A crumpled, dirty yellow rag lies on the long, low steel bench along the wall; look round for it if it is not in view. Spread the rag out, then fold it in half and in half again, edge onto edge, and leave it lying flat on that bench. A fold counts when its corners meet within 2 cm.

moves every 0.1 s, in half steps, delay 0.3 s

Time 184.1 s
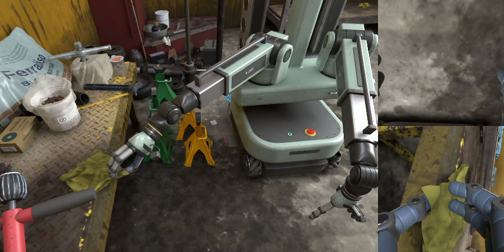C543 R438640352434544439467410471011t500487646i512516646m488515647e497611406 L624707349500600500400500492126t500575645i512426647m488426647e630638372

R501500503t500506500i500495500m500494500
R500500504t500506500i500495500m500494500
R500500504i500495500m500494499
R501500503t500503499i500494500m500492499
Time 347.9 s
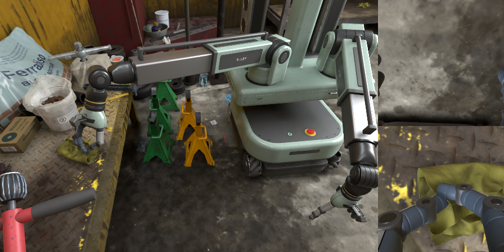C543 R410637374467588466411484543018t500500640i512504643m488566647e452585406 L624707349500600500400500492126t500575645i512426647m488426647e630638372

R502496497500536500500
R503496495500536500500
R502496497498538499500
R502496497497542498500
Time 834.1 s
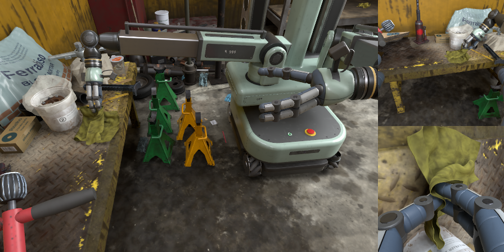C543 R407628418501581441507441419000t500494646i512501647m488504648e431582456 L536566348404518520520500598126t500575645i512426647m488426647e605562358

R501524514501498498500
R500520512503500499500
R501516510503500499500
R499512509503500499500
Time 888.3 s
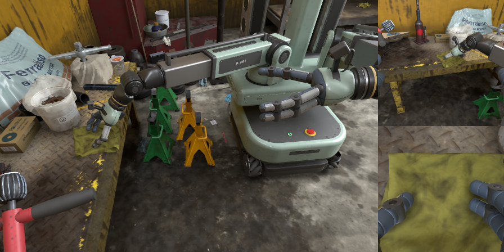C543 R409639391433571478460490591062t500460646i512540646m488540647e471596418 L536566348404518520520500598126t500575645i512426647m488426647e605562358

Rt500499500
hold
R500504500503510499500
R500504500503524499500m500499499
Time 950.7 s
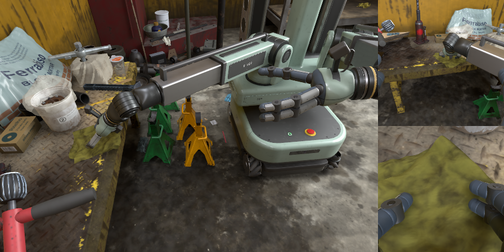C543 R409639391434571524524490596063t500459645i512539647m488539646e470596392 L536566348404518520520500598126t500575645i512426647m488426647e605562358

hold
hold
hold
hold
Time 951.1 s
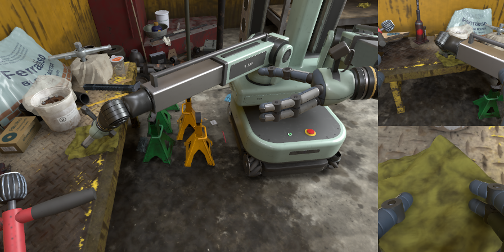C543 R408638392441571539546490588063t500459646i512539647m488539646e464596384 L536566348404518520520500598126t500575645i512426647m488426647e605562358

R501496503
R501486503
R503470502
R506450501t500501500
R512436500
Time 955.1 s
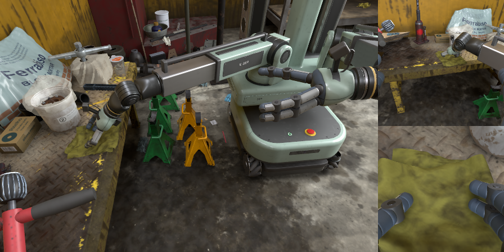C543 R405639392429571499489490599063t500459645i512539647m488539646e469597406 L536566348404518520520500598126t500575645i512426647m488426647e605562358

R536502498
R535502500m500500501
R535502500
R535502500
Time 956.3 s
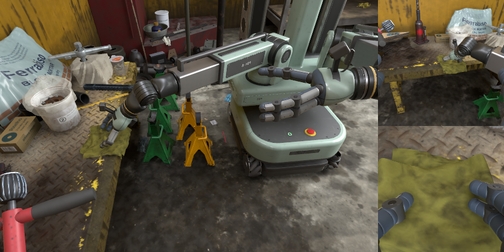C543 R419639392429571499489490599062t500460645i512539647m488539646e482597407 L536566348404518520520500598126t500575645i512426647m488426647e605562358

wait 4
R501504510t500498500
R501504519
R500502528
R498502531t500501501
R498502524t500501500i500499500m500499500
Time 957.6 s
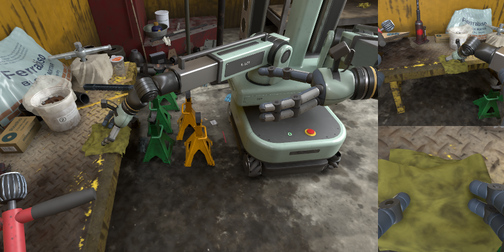C543 R419639396429571499489491599066t500456646i512539647m488539646e483596411 L536566348404518520520500598126t500575645i512426647m488426647e605562358

Ri500495500m500493500
Rt500502500i500497500m500493500
R501500498t500500501m500494500
R501490498
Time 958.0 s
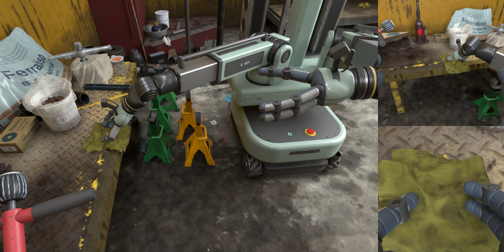C543 R419639397429571500489490599049t500467645i512532646m488535646e483597411 L536566348404518520520500598126t500575645i512426647m488426647e605562358

R501478498i500500501
R500458500
R499448502505492499500t500499500i500503501m500502500
R495450504524468491500t500491500i500510500m500510500
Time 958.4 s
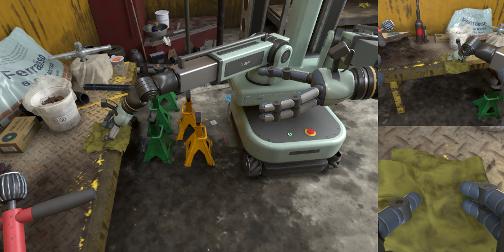C543 R419638397430571500489489599045t500468645i512529646m488530646e483596411 L536566348404518520520500598126t500575645i512426647m488426647e605562358

R491460507543442481500
R486468508556424475500t500493500
R486470508560418473500m500504500
R484472507562416474500
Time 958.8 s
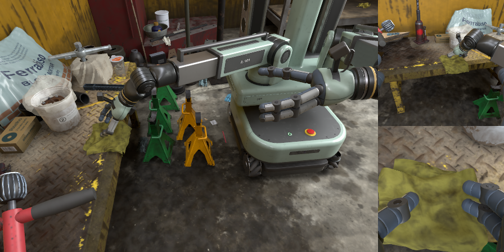C543 R418631397432573498479483596053t500464646i512534647m488534646e482590411 L536566348404518520520500598126t500575645i512426647m488426647e605562358

R486474508561412475500
R486484508559406479500
R488494509555400481500
R488502509552396482500
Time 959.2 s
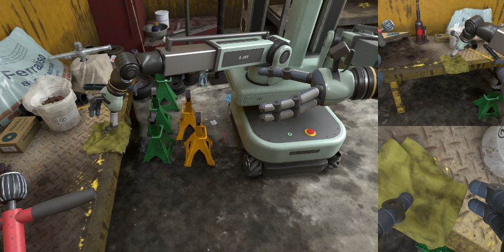C543 R416627398445584497436460565063t500459645i512539646m488539646e472581413 L536566348404518520520500598126t500575645i512426647m488426647e605562358

R488504509551394481500
R488504509551394481500
R489504507549396484500
R489506507543400486500
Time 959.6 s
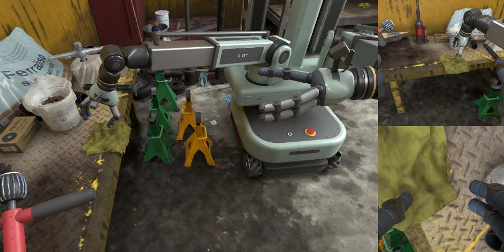C543 R414626400457590497410457506063t500459645i512539646m488539646e463576413 L536566348404518520520500598126t500575645i512426647m488426647e605562358

R487510506537406489500
R485512505532408489500
R485512505529410489500
R485512505529410489500
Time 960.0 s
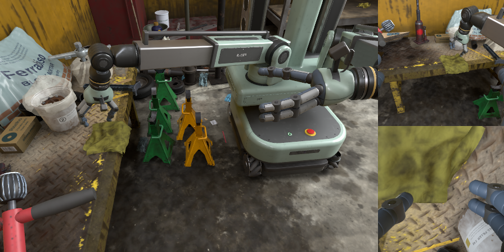C543 R412628401467594499422472444063t500459645i512539646m488539646e455575412 L536566348404518520520500598126t500575645i512426647m488426647e605562358

R486510504527420490500
R492506502517446494500
R496502500508472498500
R500498500
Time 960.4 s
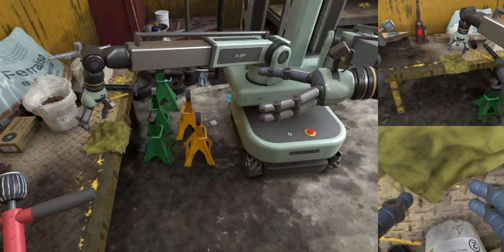C543 R410630402473596501460489409063t500459645i512539646m488539646e449576412 L536566348404518520520500598126t500575645i512426647m488426647e605562358

hold
hold
Rt500503500i500505500m500505500
Rt500518500i500516500m500516500
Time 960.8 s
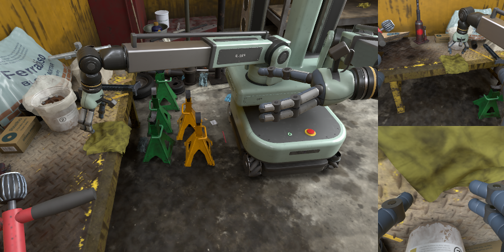C543 R409631402475597501477495403063t500459645i512539646m488539646e447576412 L536566348404518520520500598126t500575645i512426647m488426647e605562358

Ri500511501m500511501
Rt500516500i500509501m500508501
Ri500506501m500505501
Ri500506501m500506501
Ri500506501m500506501
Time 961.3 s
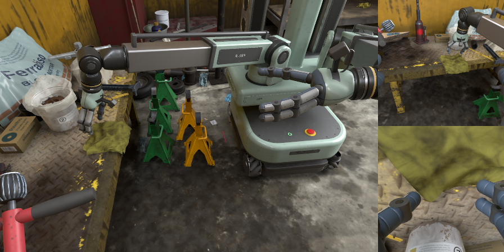C543 R409631402475597501477495403061t500472646i512550647m488550647e447576412 L536566348404518520520500598126t500575645i512426647m488426647e605562358

Ri500506501m500506501
Ri500506500m500506500
Ri500507500m500507500
Ri500507499m500507499
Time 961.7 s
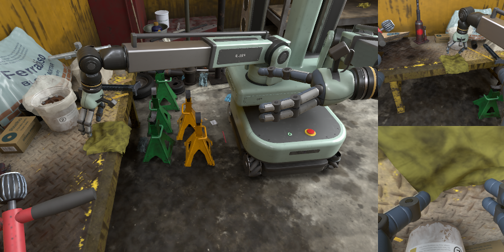C543 R409631402475597501477495403061t500479646i512557648m488557648e447576412 L536566348404518520520500598126t500575645i512426647m488426647e605562358

Ri500507499m500507499
Ri500507499m500507499
Ri500506499m500506499
Ri500504499m500504499
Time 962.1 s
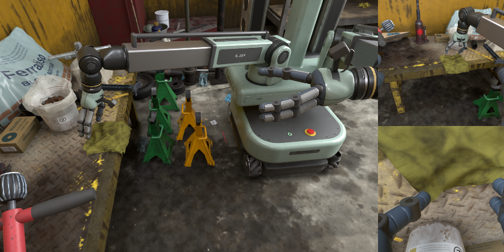C543 R409631402475597501477495403070t500480646i512567648m488566648e447576412 L536566348404518520520500598126t500575645i512426647m488426647e605562358

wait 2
Rm500501500
hold
R498502496502500501500
R489514491505500503500
R481524489506500506500
R480530491
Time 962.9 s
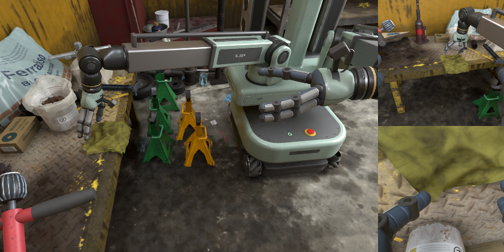C543 R409631402475597501477495403077t500480646i512574647m488574647e447576412 L536566348404518520520500598126t500575645i512426647m488426647e605562358

R486530496502500504500
R492526498502500501500
R497518501502500501500
R500512500
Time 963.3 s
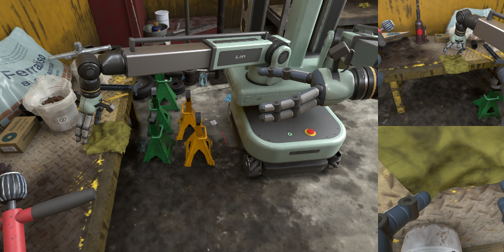C543 R406635401473596504477497403077t500480646i512574647m488574647e445580409 L536566348404518520520500598126t500575645i512426647m488426647e605562358

R502508501
Rt500501499
Rt500503497
Rt500504496
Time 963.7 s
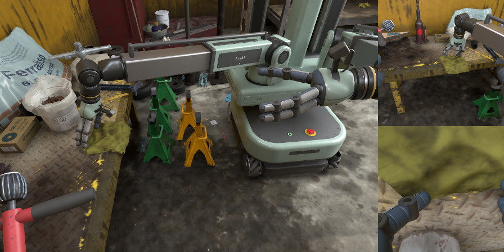C543 R405639400472596505477498403077t500480646i512574647m488574647e444583409 L536566348404518520520500598126t500575645i512426647m488426647e605562358

Rt500505496
Rt500501500
Rt500497503
Rt500496504
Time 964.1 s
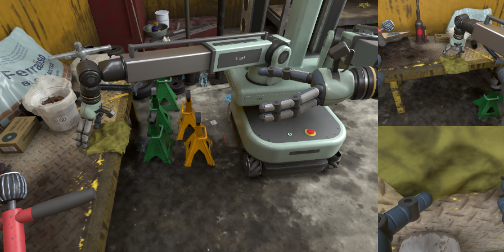C543 R405639400472596505477498403075t500483643i512575646m488574647e445584409 L536566348404518520520500598126t500575645i512426647m488426647e605562358

Rt500496503
hold
Rt500485501
Rt500486501
Rt500484500
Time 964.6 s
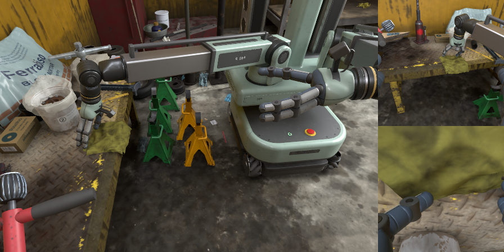C543 R405639400472596504477498403075t500483644i512574646m488574647e445584409 L536566348404518520520500598126t500575645i512426647m488426647e605562358

Rt500485498
Rt500491499
Rt500499501
Rt500505502
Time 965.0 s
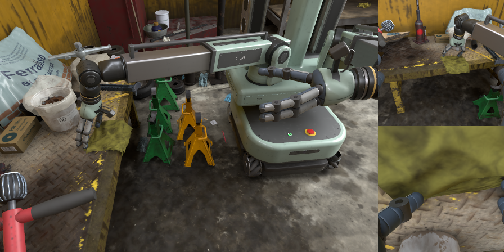C543 R405639400472596505477498403087t500470644i512574646m488574647e445584408 L536566348404518520520500598126t500575645i512426647m488426647e605562358

hold
Rt500506500
Rt500511497
Rt500512496
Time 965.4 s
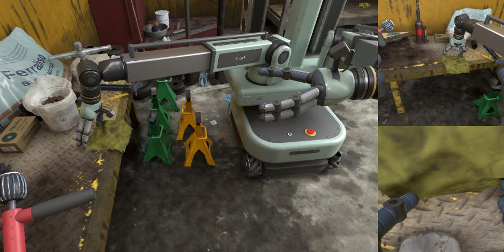C543 R405639401472596505477498403090t500467644i512574646m488574647e445584409 L536566348404518520520500598126t500575645i512426647m488426647e605562358

Rt500503499
Rt500496501
Rt500493503
Rt500494502
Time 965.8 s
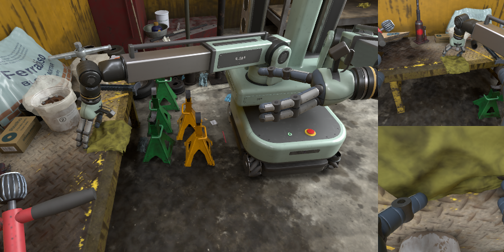C543 R405639400472596505477498403079t500478642i512574646m488574647e445584409 L536566348404518520520500598126t500575645i512426647m488426647e605562358

Rt500494502
Rt500494501
R500500500503500499500t500494501
R500500500505500499500t500495500
R500500500508500498500t500498499
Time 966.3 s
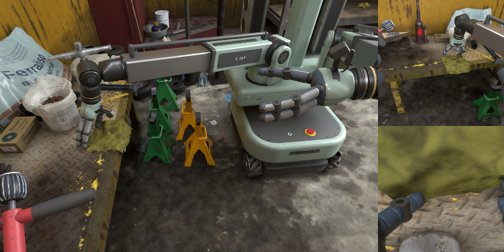C543 R405639400472596504477498403084t500473644i512574646m488574647e445584409 L536566348404518520520500598126t500575645i512426647m488426647e605562358

Rt500502498
Rt500502500
Ri500497502
Rt500500502i500496503
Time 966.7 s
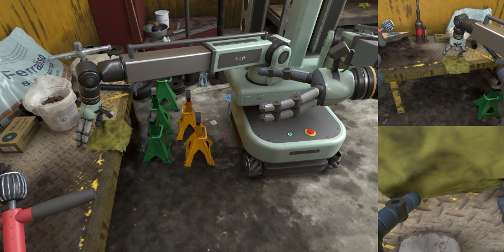C543 R405639400472596506477500403089t500468644i512575646m488574647e444584408 L536566348404518520520500598126t500575645i512426647m488426647e605562358

Ri500494503
Ri500493503
Rt500493501i500494502
Ri500496500
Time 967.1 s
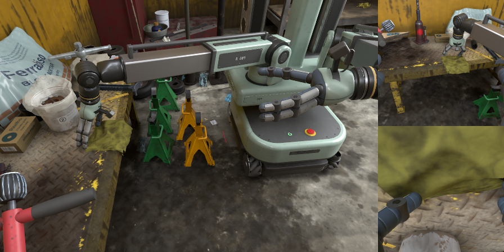C543 R405639401473596507477501403088t500470644i512575646m488574647e444583407 L536566348404518520520500598126t500575645i512426647m488426647e605562358

Ri500499499
hold
Rt500500499i500497500
Rt500502497i500496502
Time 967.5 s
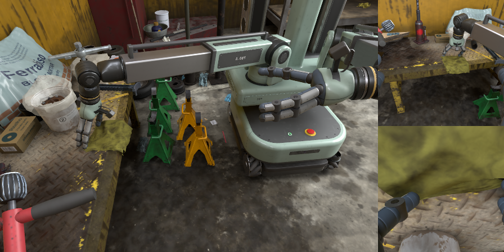C543 R405639400473596507477500403092t500465645i512575647m488574647e444583407 L536566348404518520520500598126t500575645i512426647m488426647e605562358

Ri500494504
Ri500493504
Ri500493504
Ri500492504
Ri500491504
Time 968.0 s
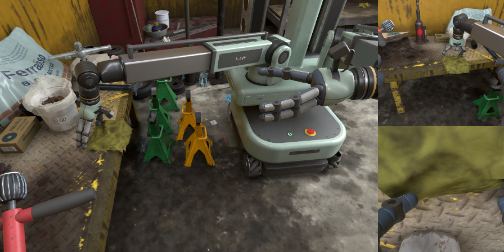C543 R405639400473596507477501403092t500466643i512575646m488574647e444584407 L536566348404518520520500598126t500575645i512426647m488426647e605562358

Ri500491503
Ri500495501
R502504501i500500499
Ri500502498
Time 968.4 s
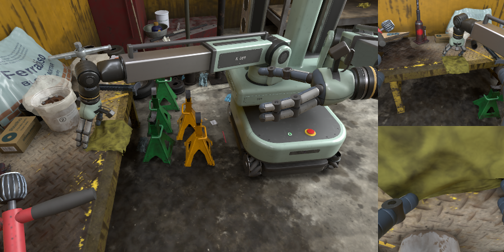C543 R405639400473596507477500403091t500466642i512574648m488574647e444583407 L536566348404518520520500598126t500575645i512426647m488426647e605562358

Ri500501498
R501502498502500501500i500499499
R501502498i500497501
R501502498499500502500i500495503
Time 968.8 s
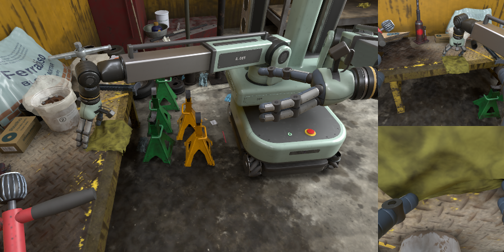C543 R405639401473596507477500403091t500466642i512575646m488574647e444584408 L536566348404518520520500598126t500575645i512426647m488426647e605562358

Ri500493505
hold
R500502500i500493504
Ri500493503
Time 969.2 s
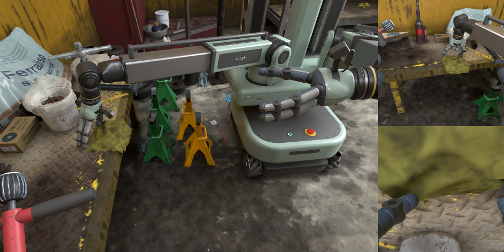C543 R405639400472596506477499403091t500466642i512575645m488574647e444584408 L536566348404518520520500598126t500575645i512426647m488426647e605562358

hold
Ri500496501
Rt500492502i500500499
Ri500503497
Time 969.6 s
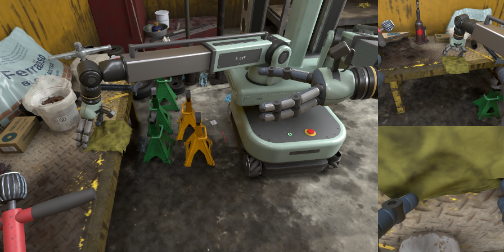C543 R405639400472596504477498403091t500466642i512574648m488574647e445584409 L536566348404518520520500598126t500575645i512426647m488426647e605562358

Rt500492502i500503497
Rt500491502i500501498
Rt500491502i500499501
Rt500492501i500498502
Rt500494499
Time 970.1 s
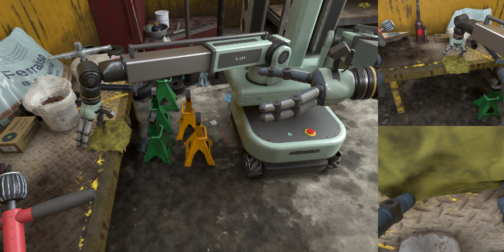C543 R405639400472596506477499403096t500462643i512576645m488574647e445584408 L536566348404518520520500598126t500575645i512426647m488426647e605562358

Rt500499498
Rt500500498
Rt500500499
hold
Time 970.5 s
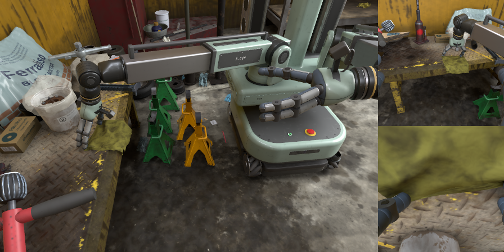C543 R405639400472596506477500403102t500456644i512576645m488574647e445584408 L536566348404518520520500598126t500575645i512426647m488426647e605562358

hold
R500494500
R500486500
R500478500
R503466499
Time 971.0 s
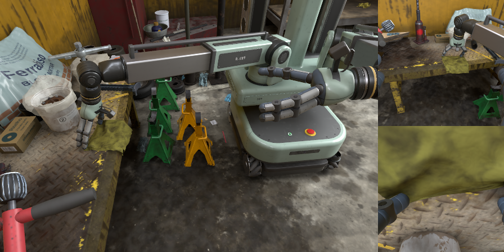C543 R405639400472596505477498403103t500456643i512577645m488574647e445584408 L536566348404518520520500598126t500575645i512426647m488426647e605562358

R509454501
R513444501
R513456501
R509474501
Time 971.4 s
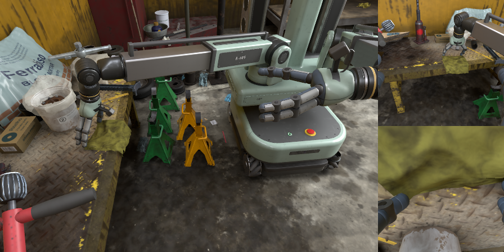C543 R405636401472596506477500403102t500456643i512575646m488574647e445582408 L536566348404518520520500598126t500575645i512426647m488426647e605562358

hold
hold
hold
hold
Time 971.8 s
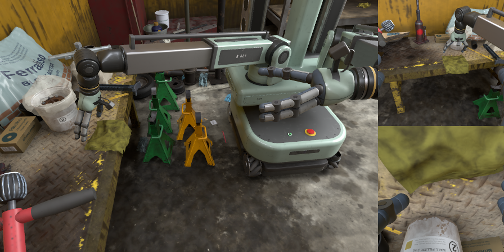C543 R407630401472596506477500403102t500455643i512575646m488574647e446576408 L536566348404518520520500598126t500575645i512426647m488426647e605562358

hold
R507494500485526505500t500492503i500488500m500488500
R513492498472554509500i500487500
R517490498461576512500t500493502i500489499m500489499
R519490499455582513500t500500501i500489499m500490499
R519490499453584512500t500503500i500488500m500489500
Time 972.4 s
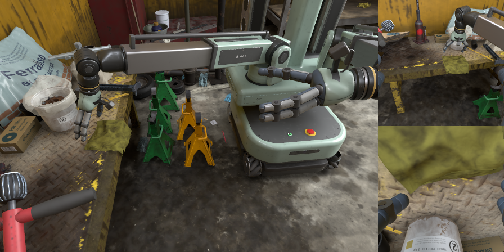C543 R407630401472596506474498404101t500454643i512572647m488572647e447576408 L536566348404518520520500598126t500575645i512426647m488426647e605562358

R519490499453584512500t500495500i500489500m500489500
R520490498455586513500t500500501i500495501m500495501
R520492498453586512500t500498500i500496500m500496500
R515496497446584505500t500502500
